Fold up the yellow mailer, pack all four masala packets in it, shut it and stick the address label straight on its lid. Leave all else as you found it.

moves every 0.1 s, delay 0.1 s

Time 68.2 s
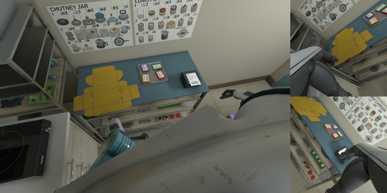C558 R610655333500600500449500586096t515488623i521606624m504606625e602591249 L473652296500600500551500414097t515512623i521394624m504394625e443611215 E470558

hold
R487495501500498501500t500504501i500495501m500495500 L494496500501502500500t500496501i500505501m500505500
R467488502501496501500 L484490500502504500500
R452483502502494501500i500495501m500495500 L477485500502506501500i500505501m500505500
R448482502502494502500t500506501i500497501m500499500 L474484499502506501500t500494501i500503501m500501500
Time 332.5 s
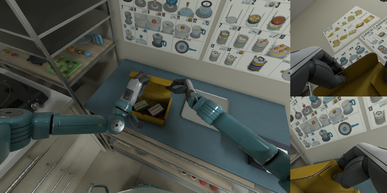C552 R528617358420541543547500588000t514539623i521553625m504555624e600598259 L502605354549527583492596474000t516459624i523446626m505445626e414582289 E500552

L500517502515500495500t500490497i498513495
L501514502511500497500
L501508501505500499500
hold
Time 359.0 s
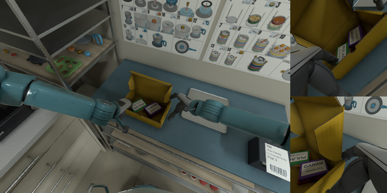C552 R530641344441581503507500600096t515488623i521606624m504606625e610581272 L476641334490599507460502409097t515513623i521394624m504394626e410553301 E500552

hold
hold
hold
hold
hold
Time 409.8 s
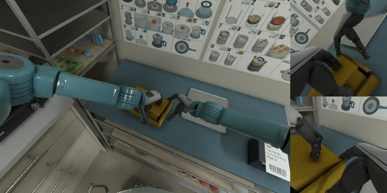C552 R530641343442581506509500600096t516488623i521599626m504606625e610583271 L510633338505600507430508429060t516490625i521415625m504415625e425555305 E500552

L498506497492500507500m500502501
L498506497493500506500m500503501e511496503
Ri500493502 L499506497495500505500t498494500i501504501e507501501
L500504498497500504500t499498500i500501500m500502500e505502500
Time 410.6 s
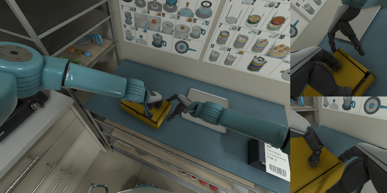C552 R530642343442581505509500600096t515488623i521593627m504606625e610583271 L509635336494600495430493429055t515487624i521417625m504418625e432550307 E500552

Ri499502499
Ri499501500 Li500499500
Ri500504500
Ri500509498
Ri501509498 Lm500499500
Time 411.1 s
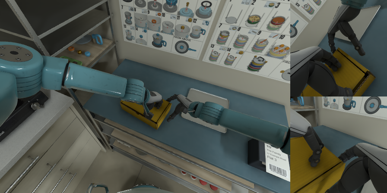C552 R530642343442581505508500600096t515488623i521598626m504606625e610583271 L509635336494600495430493429057t515489624i521417625m505418625e432550307 E500552

hold
Lm499499500
L500503499
L500504499
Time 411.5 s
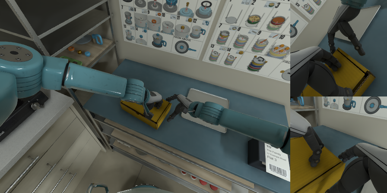C552 R530642343442581505508500600096t515488623i521605625m504606625e610583271 L509635336494600495430493429058t515489624i521417625m504417625e432550307 E500552

L500505500
Ri500501500 L499504500
Lm500499501
L499501499i501499501
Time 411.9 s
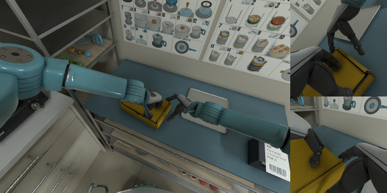C552 R530642343442581505508500600096t515488623i521605624m504606625e610583271 L509636336495600495430493429058t515489624i521417625m504417625e432551307 E500552

L499495499
L498486501
L494473505
L492471506i499501499m500500499
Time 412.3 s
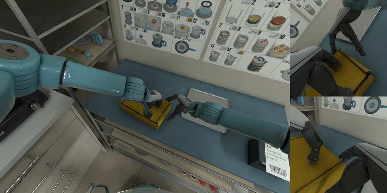C552 R530642343442581505508500600096t515488623i521606624m504606625e610583271 L508632336494600495430492429059t515489624i522416626m504416626e431549307 E500552

L495483503
hold
hold
hold
L500500500
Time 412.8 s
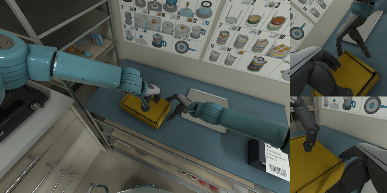C552 R530642343442581505508500600096t515488623i521606624m504606625e610583271 L506626337494600495430492429058t515489624i521417625m504416625e428544308 E500552

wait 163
R516485497 L484501509501498495500t500495500i500505500m500505500
R530473492502500499500 L468503519501497490500e464505491
R530475482507501495500 L460504523501496487500t500495500i500505500m500505500e459507488
R522484472511501491500 L461504523502495487500t500496500i500505500m500505500e462508486
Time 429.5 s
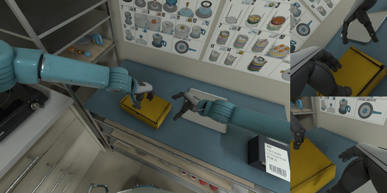C552 R538635341443582507509498600096t515488623i521606624m504606625e616578268 L498626342504600496432499427050t515485624i521421625m504420625e421545306 E500552

R520488468514501489500 L461504522502495488500t500496500i500505500m500505500
R519488468515502489500 L461504521501495490500m500505500
R519489468515502489500 L461506519500494494500t500497500i500504500m500505500
R519489468515501488500 L461507517500493498500t500496500i500504500m500505500
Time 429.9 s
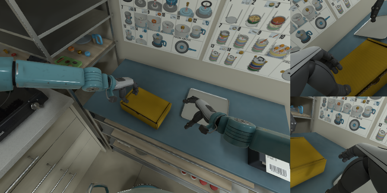C552 R547629328456586525509476597096t515488623i521606624m504606625e624576254 L482628352520598499439511422041t515482624i521426625m504426625e407547300 E500552

R519489467515501488500e513486474 L461507515500492500500i500504500m500505500
R519490467515502489500 L463510514500492500500t500496500i500504500m500505500
R519490468514502489500 L475523509500492500500t500496500i500504500m500505500
R519490468514501489500 L488535504500492500500t500496500i500504500m500505500
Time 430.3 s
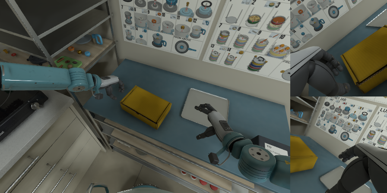C552 R556624315472585545505455589096t515488623i521606624m504606625e629571242 L466632358521598501448512415031t515478624i521431625m504432625e401547296 E500552

R519491468515501489500 L497538500500494500500t500496500i500504500m500505500
R520491468515502488500 L502532498t500496500i500504500m500505500
R520492467515502488500 L503519498t500496500i501504500m500505500
R519492469514501489500 Lt500496500i501504500m500505500
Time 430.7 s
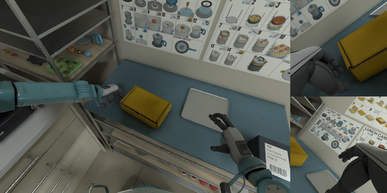C552 R565620302487577563498437577096t515488623i521606624m504606625e633564235 L465646358521598502454512412021t516473624i521436625m504438625e401561293 E500552

R511495480509501493500 L501501500t500496500i500504500m500505500
R504499493 Lt499496500i500504500m500505500
Lt499496500i500504500m500505500
Lt500496500i500504500m500505500
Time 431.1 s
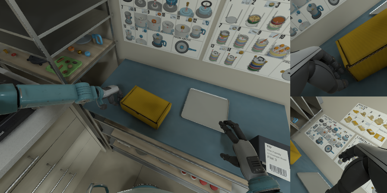C552 R569618295493570571493429570096t515488623i521606624m504606625e634561232 L466647358521598502454512412012t515468624i521441625m504444625e402563293 E500552

Lt500495500i500505500m500505500
Lt500495500i500505500m500503500
Rm500499500 Lt500495500i500505500
Ri498500500m500488501 Lt500495500i500504500
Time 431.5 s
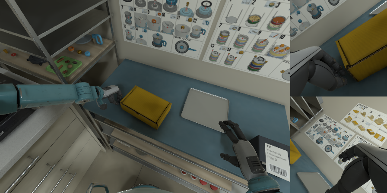C552 R569618295493570571493429570096t515488623i521606624m504606625e633561232 L466647358521598502454512412000t515463624i521446625m504449625e402563293 E500552

Ri496500500m500457488 Lt500495500i500503500
Ri495500500m501442464 Lt500499500i500501500
Ri496500500m502455454 Lt500496498i499504498m500502499
Rm502479465
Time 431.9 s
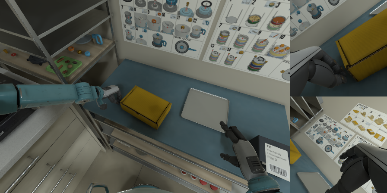C552 R569618295494570571493429570077t515488623i517606624m505554603e633561232 L466647358521598502454512412000t515460625i521448626m504449625e402563293 E500552

Li500504499
Rm500498493 Lt501496499
Rm500499495
Lt501493498i499505498m500501499
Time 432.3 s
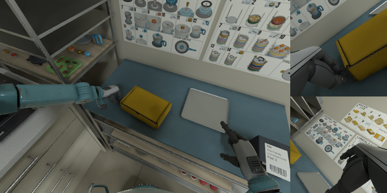C552 R569618295493570571493429570072t515488623i516606624m506544577e633561232 L466647358521598502454512412000t515459624i522450626m504451625e402563293 E500552

Lt502481493i498512494m501505497
Lt504469485i497521489m501509495
Lt506464480i497525486m501511494
Lt506466480
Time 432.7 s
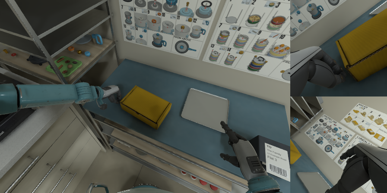C552 R569618295494570571493429570072t516488623i516606624m506543575e633561232 L466647358521598502454512412000t514456623i521450625m505452624e402563293 E500552

hold
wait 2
Lt506475487i497519490m502508496
Lt506476487i497518490
hold
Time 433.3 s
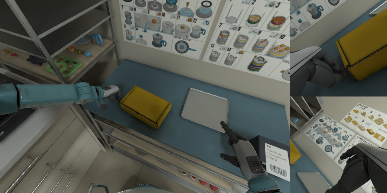C552 R569618295494570571493429570072t516488623i516606624m506543575e633561232 L466647358521598502454512412000t513453622i522451625m504452624e402563293 E500552

Lt505473485i497520489m499510494
Lt505469482i496523487m499511493
hold
Lt506472484i497522488m501510494
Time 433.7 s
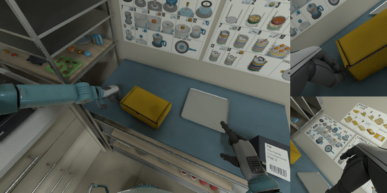C552 R569618295494570571493429570072t516488623i516606624m506543575e633561232 L466647358521598502454512412000t514453622i522451625m504452624e402563293 E500552

Lt506475486i497520489m502508495
Lt506476487i497519490m502508496
Lt506474485i497520489m502509495
Lt506470482i497523487m500511494
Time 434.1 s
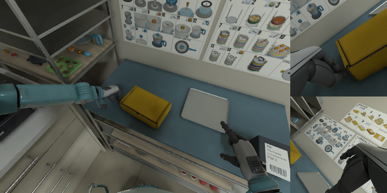C552 R569618295494570571493429570072t516488623i516606624m506543575e633561232 L466647358521598502454512412000t514453622i522451625m505451624e402563293 E500552

hold
Lt505469481i496525486m498512493
hold
Lt506470482
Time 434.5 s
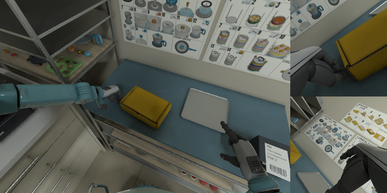C552 R569618295494570571493429570072t516488623i516606624m506543575e633561232 L466647358521598502454512412000t514453622i522450625m506451625e402563293 E500552

Lt506479489i497517492m502508496
Lt506482491i498513493m503506496
Lt505482491i498513493
Lt505479489i497516491m500508495
